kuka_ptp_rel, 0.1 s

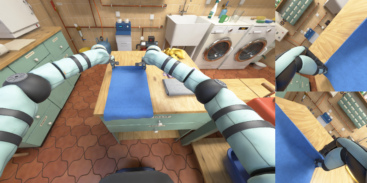R joints 90 30 -57 56 60 -67 64, 770 -80 856, 17 2 -98, 98 8 18, 0, tips 14 34 103, 17 47 105, 4 46 105. L joints 97 38 -77 53 74 -53 58, 787 133 855, 17 -1 -98, -98 9 -17, 0, tips 10 -36 105, 15 -36 103, 6 -42 107. Torso joints 142. Base. Head -3 34. Camera 221 -4 1245, 64 -4 -76, -5 -100 1

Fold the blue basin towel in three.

R: PTP_REL {A1 0.43, A2 -0.82, A3 0.00, A4 -2.23, A5 -0.52, A6 1.75, A7 -1.27}
L: PTP_REL {A1 -0.02, A2 -1.04, A3 0.27, A4 -2.29, A5 0.01, A6 1.20, A7 -1.69}
